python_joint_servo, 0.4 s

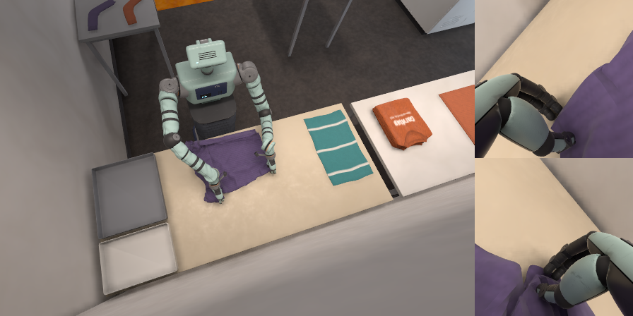R joints 95 32 -112 63 -129 41 -111, 677 -117 22, 5 0 -100, 100 1 5, 14, tips 13 27 104, 18 53 104, 3 56 105. L joints 35 21 -9 91 37 -96 58, 591 243 13, 0 0 -100, -98 -18 0, 27, tips 13 -19 104, 17 -59 105, 3 -59 105. Torso joints 229. Base. Camera 937 -126 1430, -32 12 -94, 29 96 3
right.servo_j([1.653, 0.558, -1.953, 1.098, -2.248, 0.710, -1.940])
right.gripper.move(0.014)
right.move_thumb(0.013, 0.027, 0.104)
right.move_index(0.018, 0.053, 0.104)
right.move_middle(0.003, 0.056, 0.105)
left.servo_j([0.617, 0.365, -0.158, 1.589, 0.650, -1.677, 1.007])
left.gripper.move(0.027)
left.move_thumb(0.013, -0.019, 0.104)
left.move_index(0.017, -0.059, 0.105)
left.move_middle(0.003, -0.059, 0.105)
torso.move(0.229)
base.move(0.000, 0.000, 0.000)

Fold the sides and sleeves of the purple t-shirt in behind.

right.servo_j([1.653, 0.556, -1.953, 1.095, -2.245, 0.710, -1.943])
right.gripper.move(0.019)
right.move_thumb(0.013, 0.023, 0.104)
right.move_index(0.018, 0.056, 0.105)
right.move_middle(0.003, 0.055, 0.104)
left.servo_j([0.614, 0.365, -0.161, 1.586, 0.645, -1.669, 1.005])
left.gripper.move(0.018)
left.move_thumb(0.013, -0.028, 0.103)
left.move_index(0.017, -0.053, 0.104)
left.move_middle(0.003, -0.056, 0.104)
